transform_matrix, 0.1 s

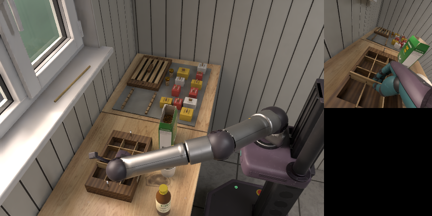R 650 295 77, 33 -5 -94, -5 -100 3, 0, tips 16 39 124, 24 52 126, 6 53 125, -10 43 56, -22 41 51. Base. Camera 284 886 1052, 20 -70 -69, -96 -27 -1
matrix: 0.942 -0.052 0.331 0.650 -0.039 -0.998 -0.047 0.295 0.333 0.031 -0.942 0.077; gripper: 0.000; thumb: 0.016 0.039 0.124; index: 0.024 0.052 0.126; middle: 0.006 0.053 0.125; ring: -0.010 0.043 0.056; little: -0.022 0.041 0.051
base: 0.000 0.000 0.000

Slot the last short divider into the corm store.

matrix: 0.932 -0.035 0.360 0.649 -0.028 -0.999 -0.025 0.294 0.361 0.013 -0.933 0.077; thumb: 0.017 0.053 0.119; index: 0.022 0.044 0.123; middle: 0.005 0.048 0.123; little: -0.021 0.041 0.052
